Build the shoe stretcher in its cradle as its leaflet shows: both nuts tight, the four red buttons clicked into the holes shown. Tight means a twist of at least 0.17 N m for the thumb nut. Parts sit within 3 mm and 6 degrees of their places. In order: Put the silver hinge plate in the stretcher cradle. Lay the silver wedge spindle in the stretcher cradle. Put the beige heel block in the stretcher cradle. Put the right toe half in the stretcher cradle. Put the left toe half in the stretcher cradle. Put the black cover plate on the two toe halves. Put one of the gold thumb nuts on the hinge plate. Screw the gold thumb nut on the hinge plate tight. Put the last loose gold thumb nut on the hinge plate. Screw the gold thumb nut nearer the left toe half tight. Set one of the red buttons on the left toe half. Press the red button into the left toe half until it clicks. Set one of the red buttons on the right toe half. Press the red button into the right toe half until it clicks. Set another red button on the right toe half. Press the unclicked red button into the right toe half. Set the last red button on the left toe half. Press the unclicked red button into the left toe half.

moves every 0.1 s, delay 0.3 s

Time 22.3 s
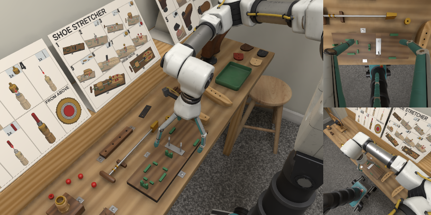C544 R515680404488599509586506551151t500418700i571541700m430541700e563599476

R449504503502445494500t500511500i490494500m510494500
R449503504501445494500t500511500i490494500m510494500
R449504505501445495500t500511500i490494500m510494500
R450506504500445495500t500511500i490494500m510494500
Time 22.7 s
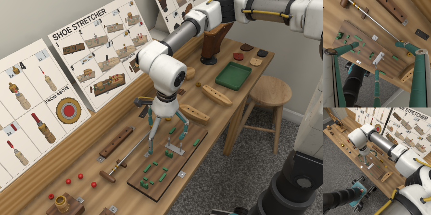C544 R499681405493599507540497592122t500432700i558534700m443533700e555593472

R456511503500444496500t500511500i490494500m510494500
R463517501499444496500t500511500i490494500m511494498
R476528500499445497500t500512493i490494490m511494488
R487536500498449497500t500512482i489494480m510494478
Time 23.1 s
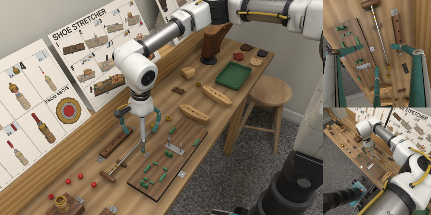C544 R484682406496600504485495599096t500445700i547527700m454526700e548591465

R496537499499461498500t500512472i490494470m510495471
R500531499499475499500t500511476i491495478m508495480
R501519498t500511486i492495488m508495490
Rt500510495i492496497m507496498
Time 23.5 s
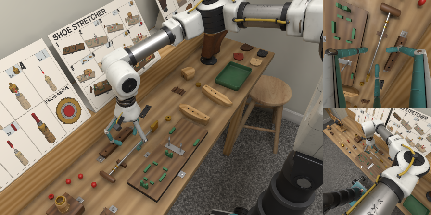C544 R474692406500600501425499567057t500463687i530517685m471516682e543595458

Rt500507497i493496497m507496497
Rt500502500i499499500m501500500
Rt500503499i496498499m504498499
Rt500509496i490494496m510495496
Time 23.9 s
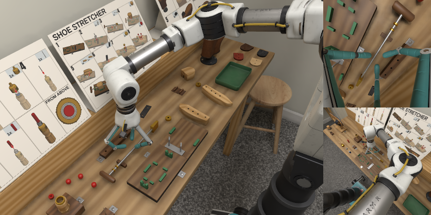C544 R474699406500600500416500554032t500478667i519511667m481511667e543599456

R500503500t500502499i498499499m502499499
R500509501t500497502i503502502m496502502
R500516501
R500520501
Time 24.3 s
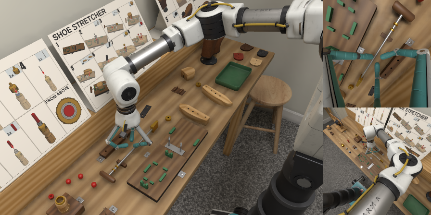C544 R474699406500600500416500554021t500482665i514508665m486508665e543599456

R499520500500501500500
R500518499
R500513499
hold
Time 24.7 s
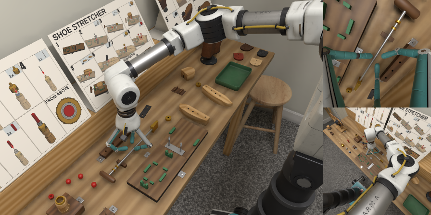C544 R474704407500600500416500554028t500480667i517510667m482510667e543602455

hold
R501500499
hold
hold
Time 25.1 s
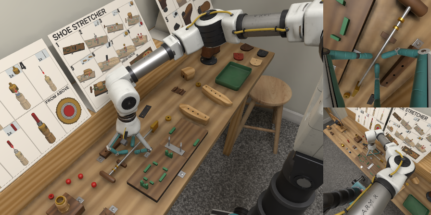C544 R474709407500600500417500555028t500480667i517510667m482510667e543605453

hold
R500499499
Rt500505500i496498500m504498500
hold
Rt500505500i496497500m504498500
Rt500505500i496497500m504498500
Rt500505500i496497500m504498500
Rt500505500i496498500m504498500
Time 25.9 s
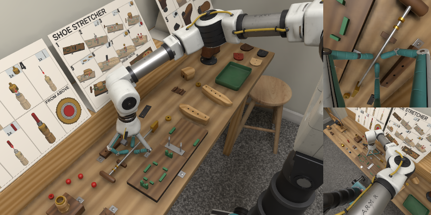C544 R474709407500600500417500555023t500482667i515509667m484509667e543605453

Rt500499500i496498500m504497500
Ri496497500m504497500
Ri496497500m504497500
Ri496497500m504497500
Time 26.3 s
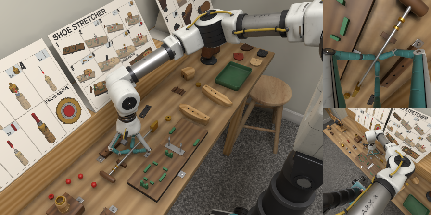C544 R474709406500600500417500555011t500488668i510506668m490507667e543605453

Ri495497500m504497500
Rt500503498i498498498m502499498
Rt500507496i495497495m505497496
Rt500509495i492495493m508495494
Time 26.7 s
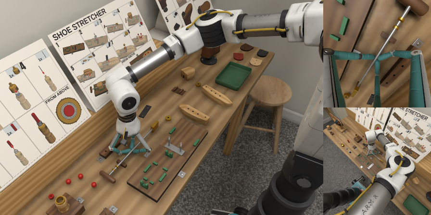C544 R474709407500600500417500555007t500486668i506504668m494504668e543605453

R501497498m508495494
R504490496t500508496i491494494
R510481492m508495495
R524471483
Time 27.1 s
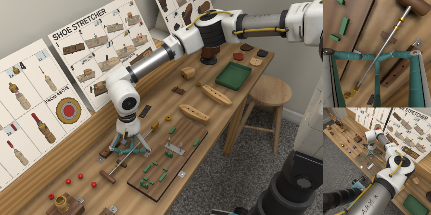C544 R474709407500600500417500555004t500487667i505504667m495504667e543605453

R538463473
R548459465
R551460463
R549471465
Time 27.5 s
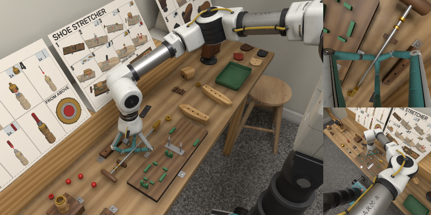C544 R477705405500600500417500555003t500488667i504503667m495503667e544602456

R543485469
R529503479
R515514489
R505515496
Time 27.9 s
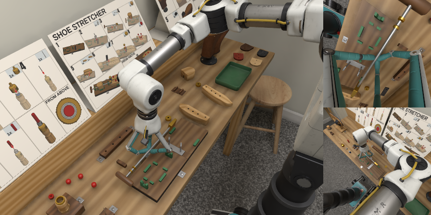C544 R491694395499600500417499555003t500488667i504503667m495503666e546596461

hold
hold
hold
hold
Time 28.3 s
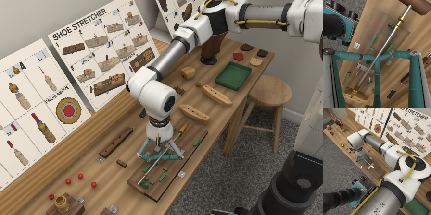C544 R500695389500600500417500555003t500488667i504503667m495503666e546598461

R500502500498500497500
R499505500496500494500
R499509501494500491500
R499511501493500489500
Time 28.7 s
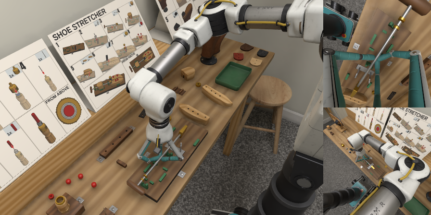C544 R500696389500600500417500555003t500488667i504503667m495503666e546599461

R500513500
R501514499497500495500
R500515499
R500514499
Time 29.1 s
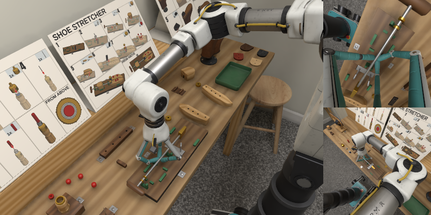C544 R500699389509599494417511555003t500488667i504503667m495503666e547602460

hold
R500504499
hold
hold
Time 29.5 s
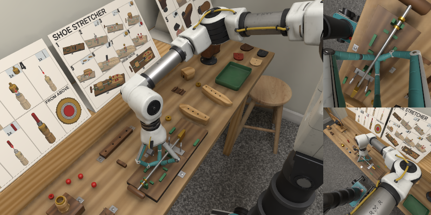C544 R501704389514599492418516555003t500488667i504503667m495503667e547606458

R500500500i492495495
Rt500504497i497498497m503498497
Rt500497499i506503500m494503500
Rt500493500i513507501m488507501
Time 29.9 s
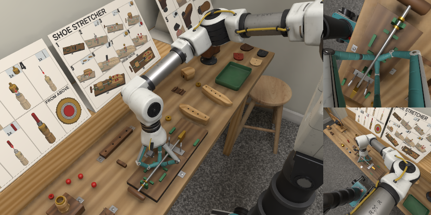C544 R501705389513599492418516555003t500488667i504503667m495503666e547606458

Rt500493501i514508502m488507502
Rt500495501i512507502
hold
Ri501500500
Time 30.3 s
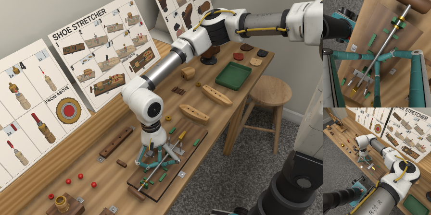C544 R501705389513599492418515555012t500484666i509505666m490506666e547606458

Ri498499500
Rt500501500
R500497499
R499489500
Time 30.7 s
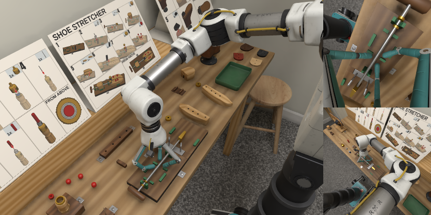C544 R501705389513599492418516555030t500479668i520511668m483510667e547606458

R498478501
R496465502
R495456503
R494456502
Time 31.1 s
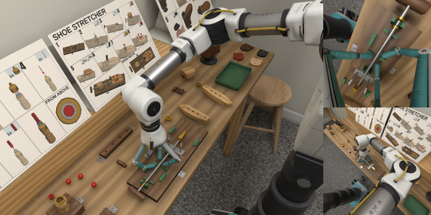C544 R500704389513599492418516555028t500480667i518510668m483510667e547606458

R494464501
R497478500
R498489499
hold
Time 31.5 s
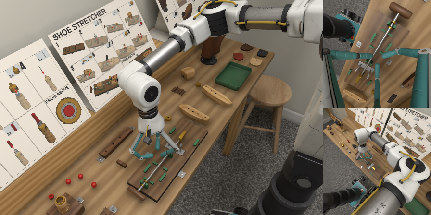C544 R499690390513599492418515555028t500480667i518510668m483510667e547599461

hold
hold
Rt500499501m499500501
Rt500490510i507504510m492504510
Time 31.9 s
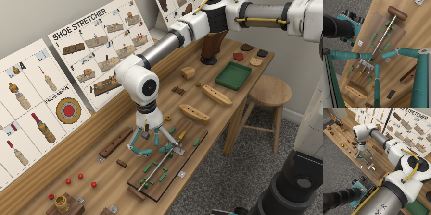C544 R498687390513599492418516555028t500480667i518510668m483510667e546597461

Rt500467526i527515526m473516526
Rt500442530i550529531m450529531
Rt500443519i554531519m446532519
Rt500466506
Rt500483499i515509499m484509499
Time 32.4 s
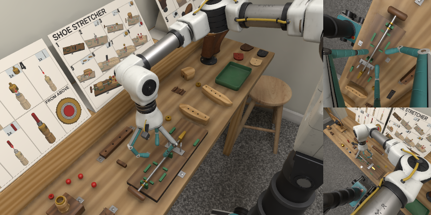C544 R498687390513599492418516555072t500456688i536521688m464521688e546597461

hold
Rt500495499
R500498498500499500500t500503500i497498500m503498500
R497495494500497501500t500510500i492495500m508495500
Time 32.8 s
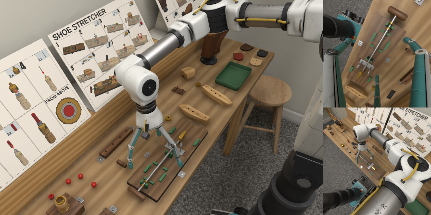C544 R498687390513599492418516555175t500407700i583548699m417548699e546597461

R493492488500494502500t500512500i489494500m510494500
R485494472501488504500t500512500i490494500m510494500
R478498457502482506500t500512500i490494500m510494500
R473503444502477507500t500512500i490494500m510494500
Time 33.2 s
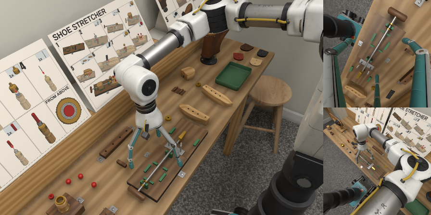C544 R497686390513599492417515553165t500412700i577544700m422545700e546596461

R470506440503474508500t500512500i490494500m510494500
R471507440503473508500t500512500i490494500m510494500
R473507444503475508500t500512500i490494500m510494500
R480510457502482506500t500512500i490494500m510494500
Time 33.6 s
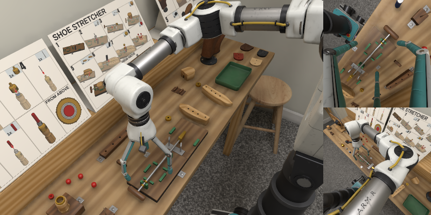C544 R490686376508600496407509535134t500428699i564536700m436537700e538596451

R487512473502489504500t500512500i489494500m510494500
R494510487501495502500t500512500i489494500m510494500
R497505495500498502500t500512500i489494500m510494500
Rt500512500i489494500m511494500
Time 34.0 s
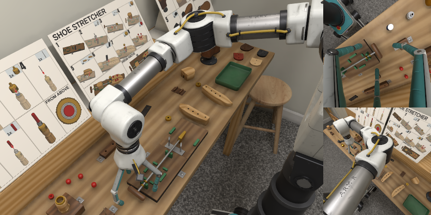C544 R482688360502600500401502511108t500441699i552530699m447530700e530596432

Rt500512500i490494500m511494500
Rt500512500i490494500m511494500
Rt500510500i490494500m511494500
Rt500505500i496498500m509495500
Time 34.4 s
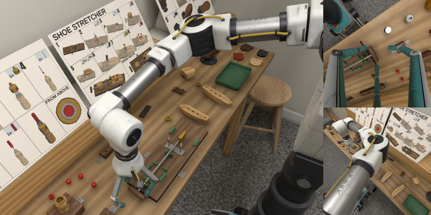C544 R480691357500600500400500506073t500459700i537521700m461522700e529597429

Rt500503500i495498500m505497500
Rt500504499i495497499m504498499
Rt500501500i498499500m501500500
Ri499499500
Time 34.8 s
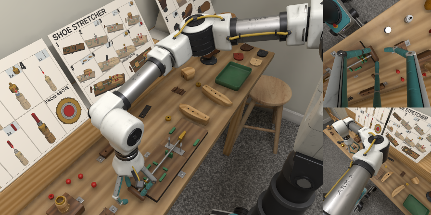C544 R480691357500600500400500506048t500470700i528516700m474515700e529597429

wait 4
R501500499
hold
hold
R501502499
R501504499
R501505499
R501505499
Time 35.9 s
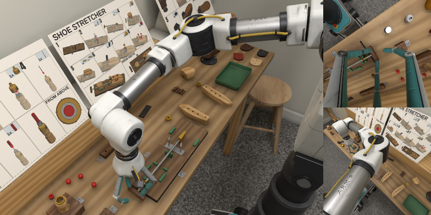C544 R480691357500600500400500506044t500472700i524514699m475515700e529597429

hold
hold
R500494499m500499500
R500485499
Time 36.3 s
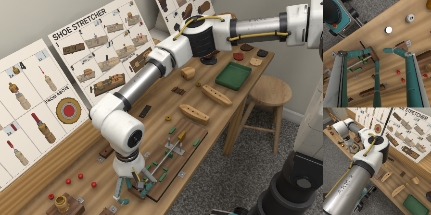C544 R480693357500600500400500506044t500472699i524514699m475515700e529598429

R500477499
R501474499
R501481498
hold
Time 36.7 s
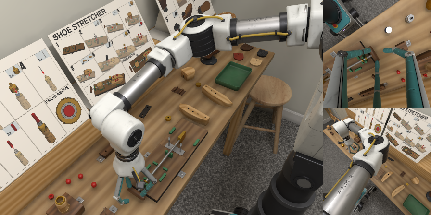C544 R480691357500600500400500506044t500472700i524514699m475514699e529597429

hold
R501499499
hold
hold
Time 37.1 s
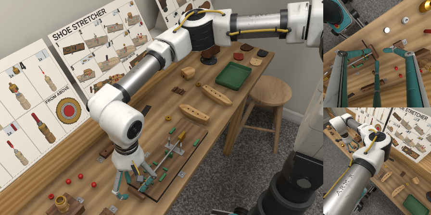C544 R480685357499600500400499506044t500472700i524514699m475514699e528594430

R504499510500508500500t500494500i505503500m495503500
R508498523500518500500t500489500i510506500m491506500
R514498542500533500500t500486500i513507500m488508500
R520497556500544500500i509505500
R525498566500553500500
R528497571500556500500
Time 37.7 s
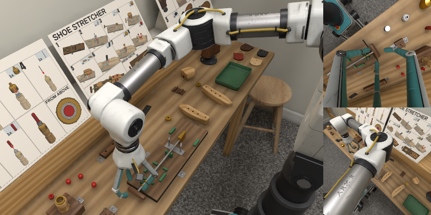C544 R481685359500600500401500510050t500468700i527515699m473515699e529593433

R528497573500558500500m499500500
R527496574500559499500
R526496574500559499500
R526496574500559499500
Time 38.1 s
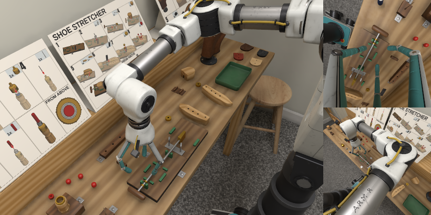C544 R488684381499600500423499564074t500457700i537521699m463522699e538593452

R526496573501559499500
R526497573501559500500
R525498573501559500500
R525498574500558500500e557495533
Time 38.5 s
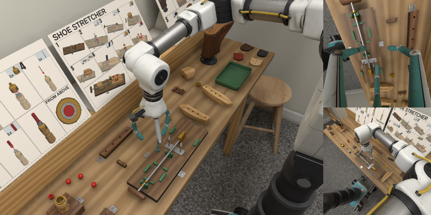C544 R496683406500600500480500598074t500456700i538521699m462522699e555592471

R525497574500558500500e556492529
R526495574500558500500e556492525
R526495574501559500500
R526496574500559500500
